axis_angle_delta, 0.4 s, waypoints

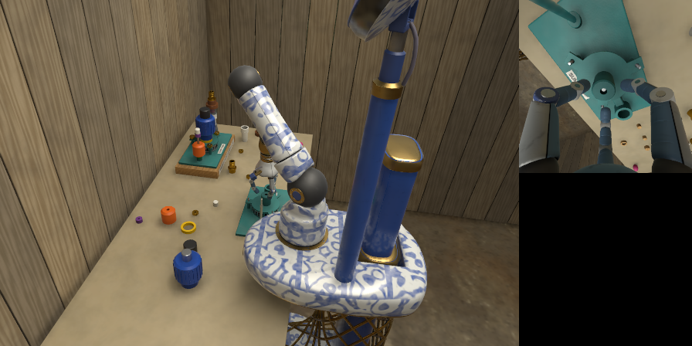R 205 -327 111, 1 2 -100, 51 -86 -1, 52, tips 0 -34 147, 29 17 146, -29 17 146. Base. Camera 94 875 1042, 9 -81 -57, -99 -14 3

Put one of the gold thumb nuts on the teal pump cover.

position: 6.2 1.4 3.1; rotation: -0.21 0.82 0.53 0.4; gripper: 5.2; thumb: 0.0 0.0 0.0; index: 0.0 0.0 0.0; middle: 0.0 0.0 0.0
base: 0.0 0.0 0.0
